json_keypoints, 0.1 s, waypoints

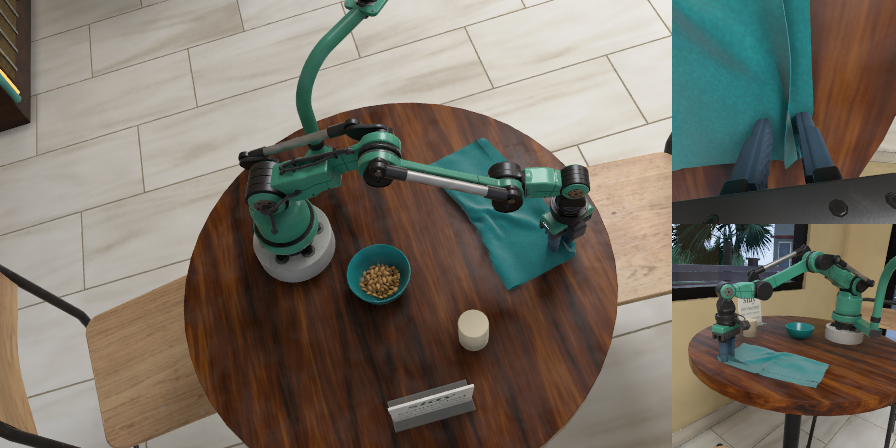R 414 214 759, -1 -2 -100, 50 87 -2, 20. Camera 560 -387 1866, -39 35 -85, 84 52 -17
{"arm": {"points": [415.8, 215.9, 878.6, 404.3, 196.4, 759.1, 424.1, 230.9, 758.2]}}

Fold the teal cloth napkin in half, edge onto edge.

{"arm": {"points": [415.4, 214.7, 877.6, 401.7, 191.2, 758.2, 425.9, 233.4, 757.0]}}
